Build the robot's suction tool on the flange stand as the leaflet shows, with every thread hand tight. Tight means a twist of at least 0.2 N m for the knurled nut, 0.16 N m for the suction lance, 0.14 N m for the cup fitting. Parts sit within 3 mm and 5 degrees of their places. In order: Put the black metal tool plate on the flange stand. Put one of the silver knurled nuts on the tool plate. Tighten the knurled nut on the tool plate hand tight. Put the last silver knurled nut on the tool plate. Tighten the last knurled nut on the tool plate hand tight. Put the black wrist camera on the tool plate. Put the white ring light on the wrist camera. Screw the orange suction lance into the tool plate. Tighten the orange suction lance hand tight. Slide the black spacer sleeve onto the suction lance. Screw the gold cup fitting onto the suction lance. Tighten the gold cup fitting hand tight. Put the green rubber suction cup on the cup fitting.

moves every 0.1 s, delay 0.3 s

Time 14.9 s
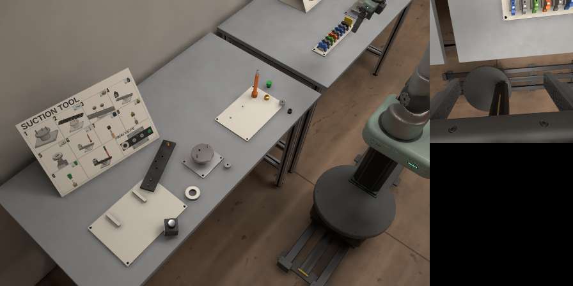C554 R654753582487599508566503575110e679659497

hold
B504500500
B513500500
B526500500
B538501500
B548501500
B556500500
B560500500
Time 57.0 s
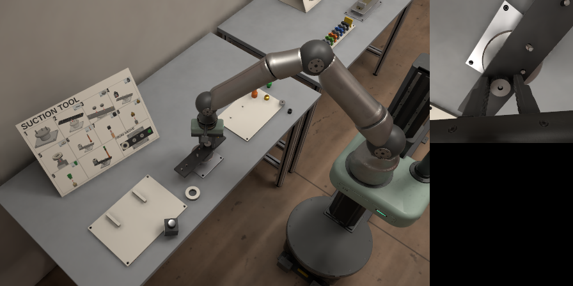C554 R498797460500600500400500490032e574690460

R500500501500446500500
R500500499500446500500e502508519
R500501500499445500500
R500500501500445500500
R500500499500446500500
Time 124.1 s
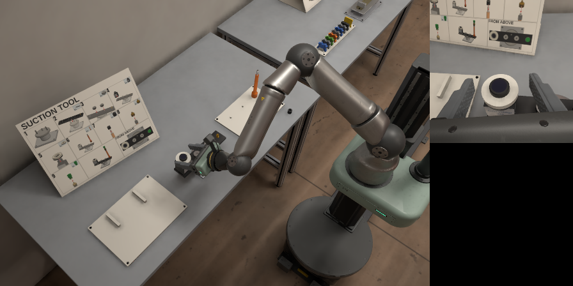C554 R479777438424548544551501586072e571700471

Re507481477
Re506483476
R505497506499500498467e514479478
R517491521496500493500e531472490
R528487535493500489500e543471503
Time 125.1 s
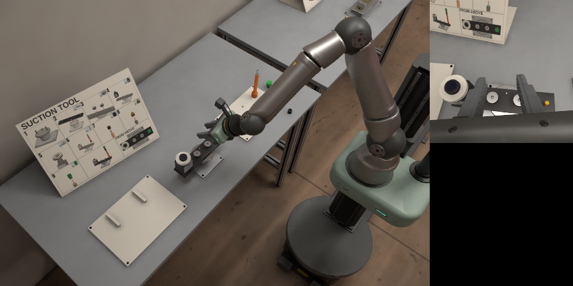C554 R496766456437568537551500586039e599673466

R528503544494500488500e524504526
R528503544494500488500e522508530
R528503544493500489500e522511533
R528503544493500489500e521514533
R528503544494500488500e519516532
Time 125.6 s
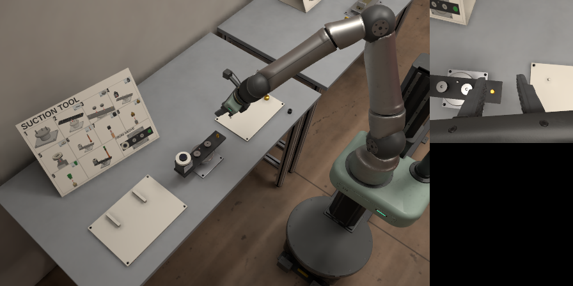C554 R511767480453584527551500586039e615670475

R528502544494500488500e516518530
R528502544494500489500e514518527
R528502544494500489500
R528501544494500489500e505512514
R528501544494501489500e501510511
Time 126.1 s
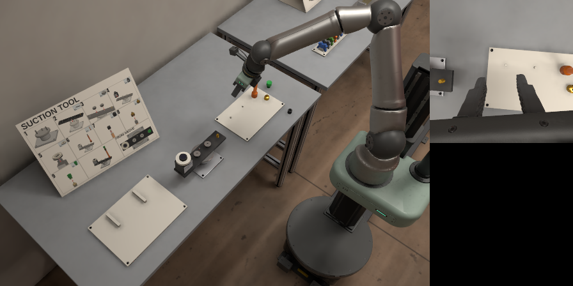C554 R527768504473595516551500586039e627678492

R527501542494501489500e497510511
R525502540494500489500
R520501530495500492500
R511500516498500496500
hold
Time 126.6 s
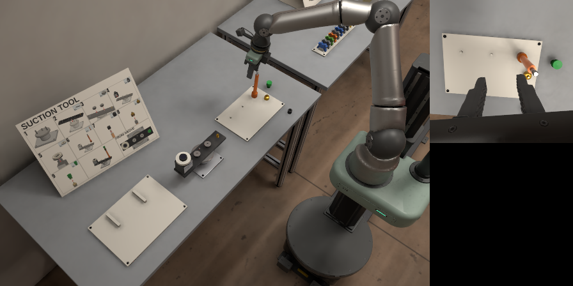C554 R542769528492600504552500586039e630685501

hold
hold
R500515501
R499530501500501500500
R499535501
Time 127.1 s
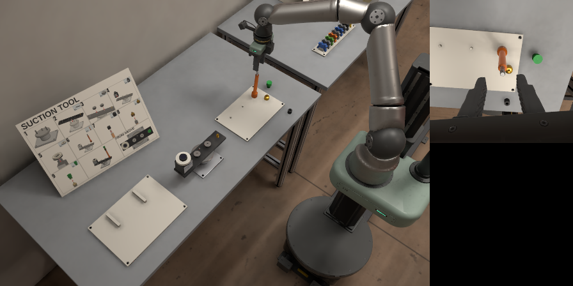C554 R548769536500600500551500586039e629688504

R500533500
R500529500
R500524500
R500515500
R500508500
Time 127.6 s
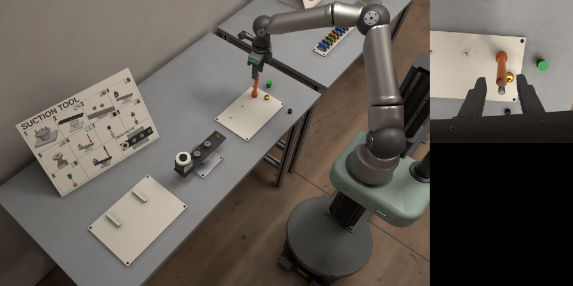C554 R547782537500600500552500585039e627693508

R500503500
hold
hold
R500500500500500500468
hold
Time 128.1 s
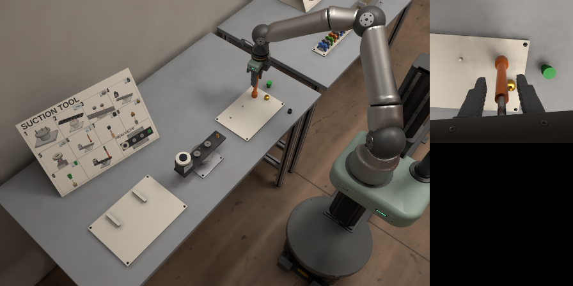C554 R547790537500600500552500585039e626696510

hold
hold
R500494500500500500493
R500482499500500500493e504495496
R494475490500498500500e501491493
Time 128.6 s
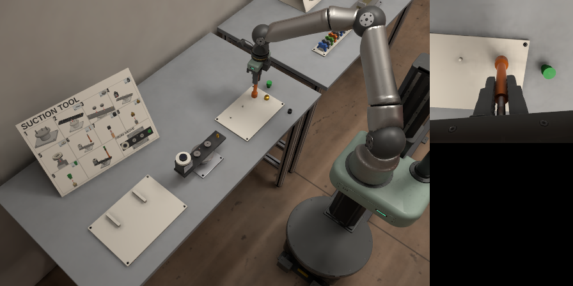C554 R547790537500600500552500585014e626696510

R485477475500494500500e494489490
R477480464500491500500e488489488
R475482458500490500500e485491488
R475483457500490500500e484492489
R474484457500490500500e482494489
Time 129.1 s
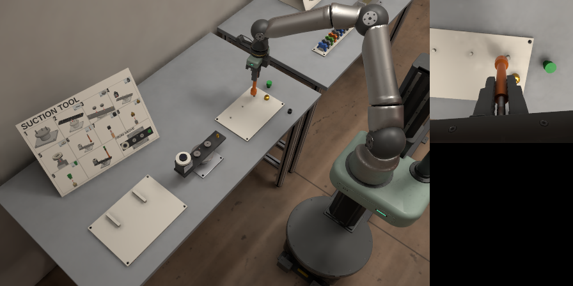C554 R544781532500600500549500587014e626692507

R474485457500490500500e481495489
R474485457500491500500
R474485457500491500500
R474487457499490500500
R474490456499490500500
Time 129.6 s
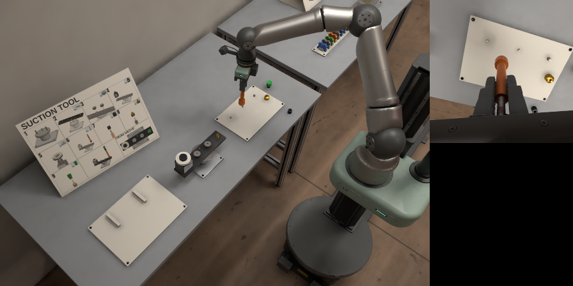C554 R530772509500600501531499595014e617688500

R474495456500490500500
R473502456500489500500e471509490
R474510457500489500500e469513492
R480511467500492500500e476511493
R491506484
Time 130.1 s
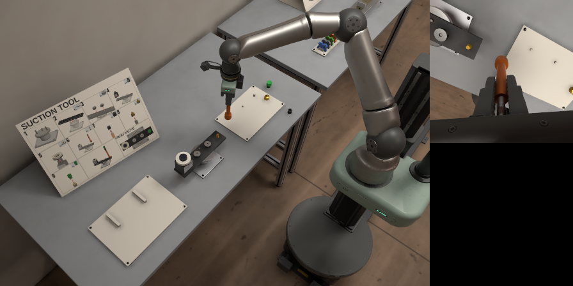C554 R516766484500600500513500599014e603688493

hold
hold
hold
R500502501
R500505501
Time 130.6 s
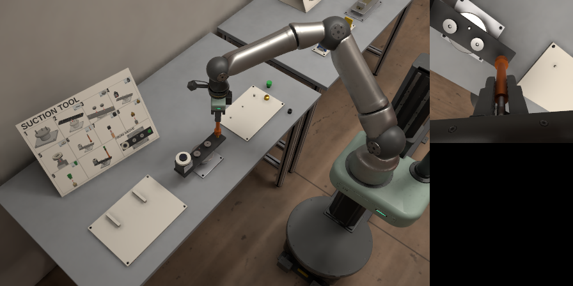C554 R508770471500600500501500600014e593692490

R500507500
R500508500
R500508500
R500507500
hold
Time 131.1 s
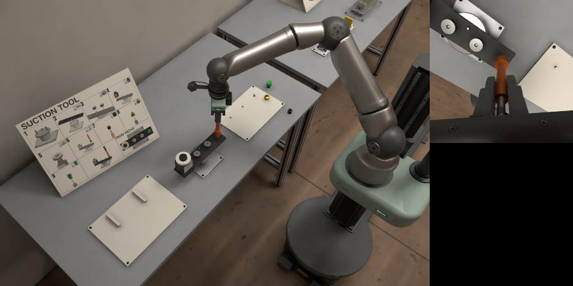C554 R507772471500600500501500600014e593692491

R500501500
hold
hold
R500501500500523501500
R500501500500546501500
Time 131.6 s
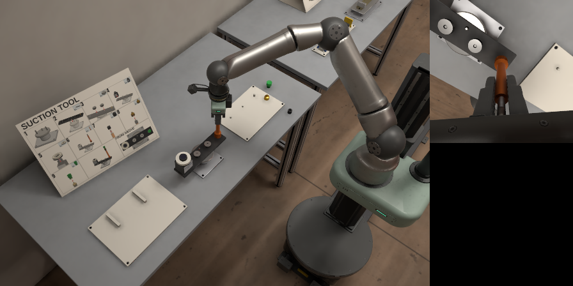C554 R508774471500600500501500600014e593693491

R500501500501554500500
R500501500501555500500e499489485
R500501500501555500500
R500501500501555500500
R500501500501555500500
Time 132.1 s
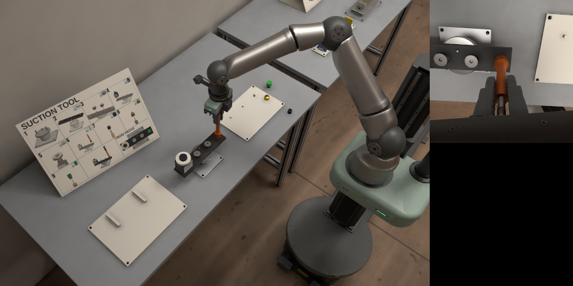C554 R508774471500600500562500579014e593689486

R500501500501554500500
R500501500501554500500e497493485
R500501500501555499500
R500501500500555499500
R500501500500555499500
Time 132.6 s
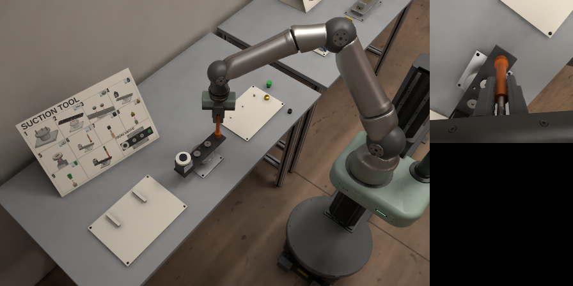C554 R508774471500600500599500487014e592683477

R500501500500554499500
R500501500500554499500
R500501500500555499500e497497487
R500501500500555499500
R500501500500555499500
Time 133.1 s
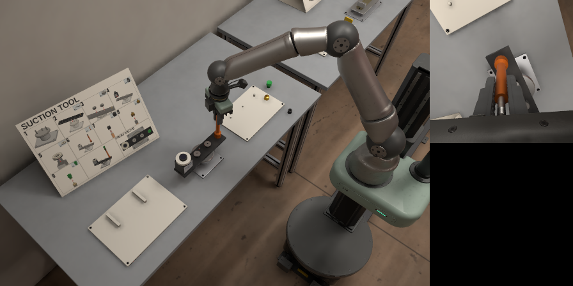C554 R508774471500600500539500408014e591679468

R500501500500555499500
R500501500500555499500e496498489
R500501500500554499500
R500501500500554500500
R500501500500555500500
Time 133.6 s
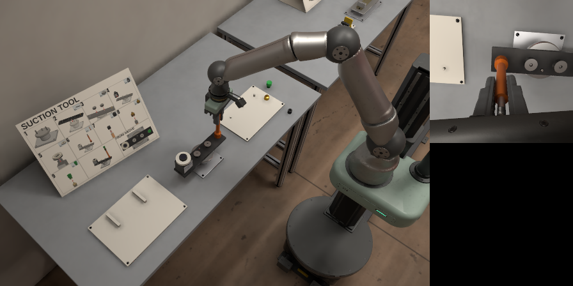C554 R508775471499600500439500421014e589677460

R500501500500555500500
R499501500500555500500e497501490
R499501500500555500500
R500501500500554500500
R500501500500554500500
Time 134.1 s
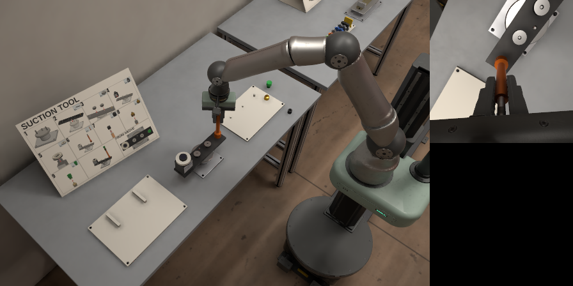C554 R508775471500600500401500512014e587676453

R500501500500555500500
R499501500500555500500e496501489
R500501500500551500500
R500501500500532500500
hold
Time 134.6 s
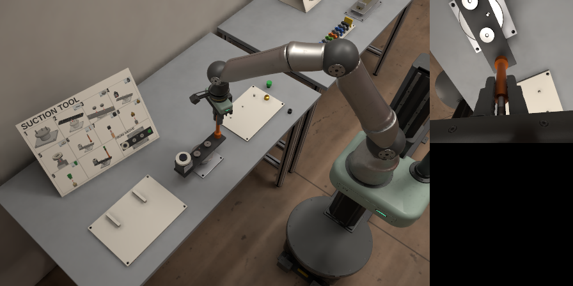C554 R508775471500600500460500592014e585677446

hold
hold
R500501500500477500510
R500501500500454500507
R499501500500445500500e504499515
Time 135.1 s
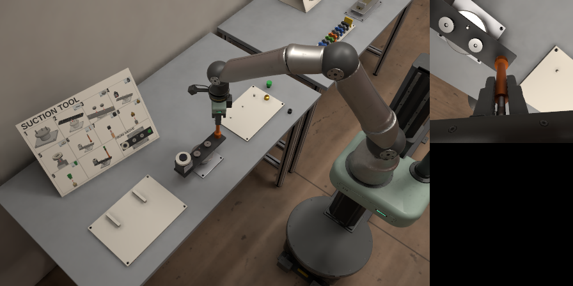C554 R508775471500600500498500600014e584677443

R499500500500445500500
R500499500500445500500
R500500499499445500500
R500500500499446500500
R500500501500446500500e504501515
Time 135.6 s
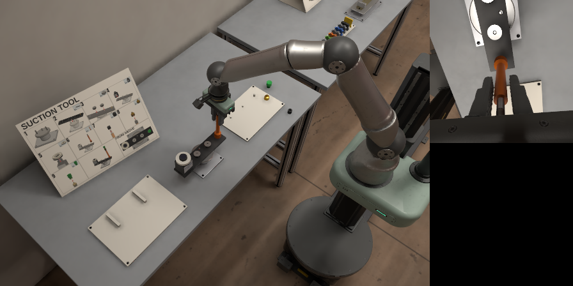C554 R507775471500600500423500563021e585677448

R500500500500445500500
R500500501500445500500
R500500500500445500500
R500500499500445500500e503502515
R500500500499445500500
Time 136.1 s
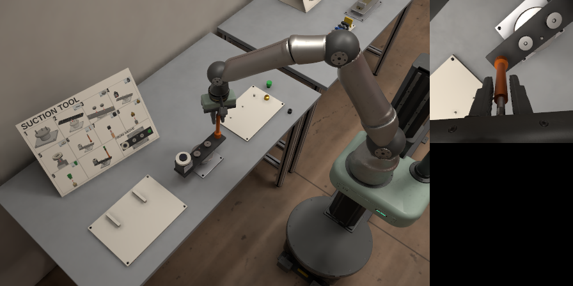C554 R507775471500600500406500465021e587677455

R500500501499446499500
R500500500500446500500
R500500499500446500500e503504515
R501500500500445500500
R500500501500445500500
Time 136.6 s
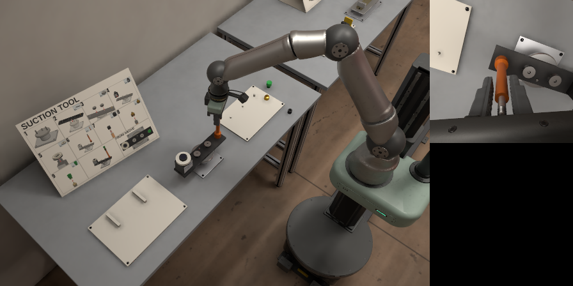C554 R507775471500600500483500402021e589678463

R500500500500445500500
R500500500500446500500e502507517
R500501500500446500500
R500500500500445500500
R500500500500445500500
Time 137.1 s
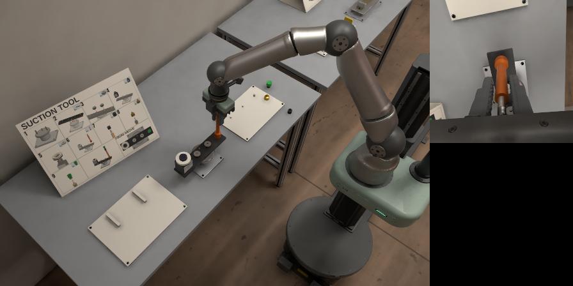C554 R508775471500600500577500436021e591680471

R500500500500445500500e502510518
R500501500500446500500
R500500500500453500486
R500500500500492500500
R500500500500533500500
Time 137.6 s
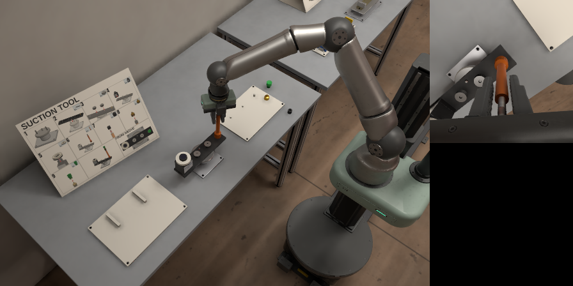C554 R508775471500600500594500534021e592685480

R500500500500551500500e498491486
R500500500500555500500
R500500500500555500500
R500500500500555500500
R500500500500555500500e498494485
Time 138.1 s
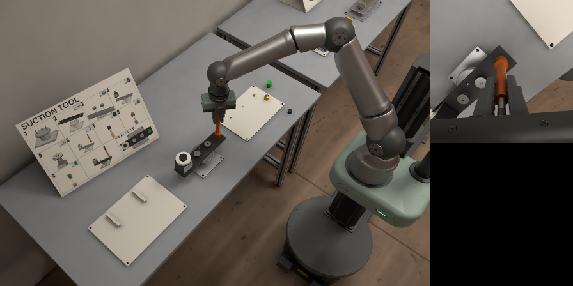C554 R508775471500600500600500508014e592684479

R499500500500554500500
R499500500500554500500
R499500500500555500500
R499500500500555500500e497496487
R499500500500555500500
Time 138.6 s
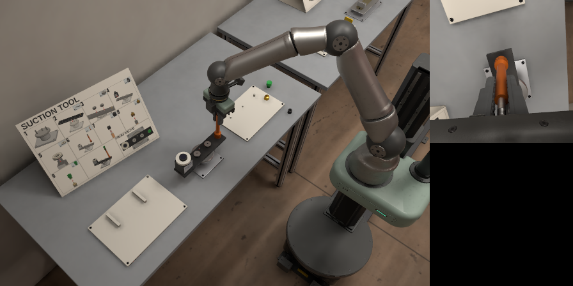C554 R508775471500600500557500418014e591680470

R499499500500555500500
R499499500500555500500
R499500500500554500500e497498488
R499500500500554500500
R499500501500555500500
